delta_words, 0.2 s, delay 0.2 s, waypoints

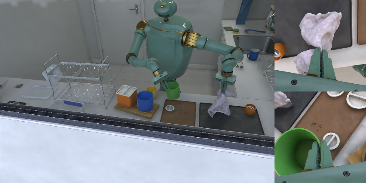R 151 845 1205, 45 75 -49, -82 14 -55, 5. L 495 807 1101, 0 100 0, -78 0 62, 3. Base. Camera 994, -4 57 82, 100 7 0

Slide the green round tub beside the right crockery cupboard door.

R up 1 tipaway 0 close 5 L right 22 down 22 near 5 ccw 16 close 3 B500500500
